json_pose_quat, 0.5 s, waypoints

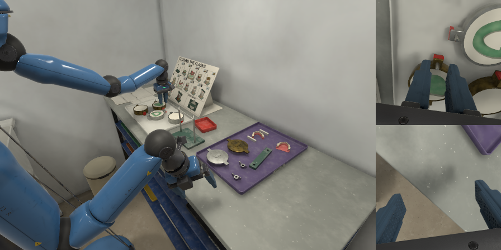R 487 -215 93, 42 0 -91, 82 -42 39, 94. L 647 491 74, -2 17 -99, -99 -11 0, 23. Base. Camera 290 -591 580, 37 77 -52, 89 -46 -6
{"right": {"position": [0.487, -0.215, 0.093], "rotation": [0.118, 0.821, 0.528, 0.182], "gripper": 0.094}, "left": {"position": [0.647, 0.491, 0.074], "rotation": [0.056, -0.741, 0.666, 0.064], "gripper": 0.023}, "base": [0.000, 0.000, 0.000]}

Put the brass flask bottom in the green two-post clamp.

{"right": {"position": [0.488, -0.215, 0.094]}, "left": {"position": [0.647, 0.493, 0.065], "rotation": [0.058, -0.741, 0.666, 0.064], "gripper": 0.038}}
